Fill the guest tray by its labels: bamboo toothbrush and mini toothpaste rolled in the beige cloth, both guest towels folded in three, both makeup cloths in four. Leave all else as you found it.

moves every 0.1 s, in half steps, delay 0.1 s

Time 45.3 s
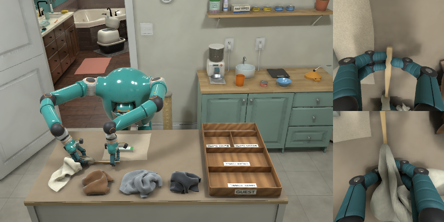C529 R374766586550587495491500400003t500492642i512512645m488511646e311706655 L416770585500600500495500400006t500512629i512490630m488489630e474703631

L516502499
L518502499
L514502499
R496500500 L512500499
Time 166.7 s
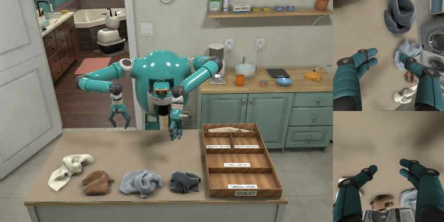C529 R422733626500600500600500491047t500467646i512531647m488532647e363684671 L499725579489591460459459418047t500533645i512469646m488468646e558655653

L486500492
hold
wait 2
R500508500 L500508500
R500526500502500500500e500538492 L500528500502500500500e512536488
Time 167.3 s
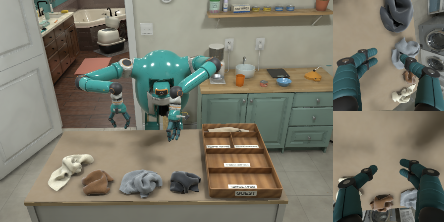C529 R422733626500600500600500491047t500467646i512531647m488532647e363684672 L497725578489591459460458419047t500533645i512469646m488468646e556656652

R500544500504500500500e498568486 L500548500504500500500e522568478
R500554500e496580484 L504562500e526582474
R500546498e496574488 L500546498e524574480
R500546502e496568490 L500544502e520572482
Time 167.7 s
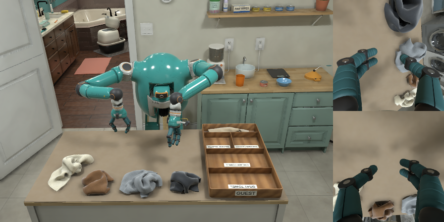C529 R422744626500600502600500491047t500467646i512531647m488532647e363701669 L497737578489591461460460418047t500533645i512469646m488468646e561672647

R500536500e498556490 L500534500e516562486
R500534500e498552492 L500530498e514558488
R500532500e498550492 L498530500e512556490
R500532500498500500500e500552492 L500532500e512560490
